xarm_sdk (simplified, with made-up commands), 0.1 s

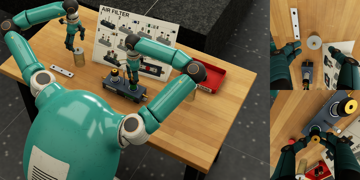R 394 -45 966, 0 0 -100, 68 73 1, 21, tips 0 -19 145, 12 19 147, -12 18 147. L 437 310 988, 1 -1 -100, 100 0 1, 74, tips 0 46 146, 12 -45 146, -12 -45 146. Base. Camera -653 -660 2337, 55 32 -77, 50 -86 0
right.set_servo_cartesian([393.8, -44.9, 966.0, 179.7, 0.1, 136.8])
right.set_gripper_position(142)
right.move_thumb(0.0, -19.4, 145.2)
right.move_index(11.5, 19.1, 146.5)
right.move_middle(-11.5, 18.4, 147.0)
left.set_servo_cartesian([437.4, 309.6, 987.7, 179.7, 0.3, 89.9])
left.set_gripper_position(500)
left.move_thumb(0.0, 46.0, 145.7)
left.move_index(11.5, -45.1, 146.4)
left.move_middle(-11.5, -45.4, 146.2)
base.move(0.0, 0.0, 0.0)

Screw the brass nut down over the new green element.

right.set_servo_cartesian([394.0, -44.5, 965.5, 180.0, 0.1, 147.6])
right.set_gripper_position(137)
right.move_thumb(0.0, -19.1, 145.1)
right.move_index(11.5, 17.5, 146.4)
right.move_middle(-11.5, 16.4, 146.4)
left.set_servo_cartesian([437.6, 309.8, 987.3, 179.7, 0.3, 89.8])
left.set_gripper_position(505)
left.move_thumb(0.0, 46.3, 145.7)
left.move_index(11.5, -45.9, 146.4)
left.move_middle(-11.5, -45.8, 146.2)
base.move(-0.1, -0.1, 0.0)
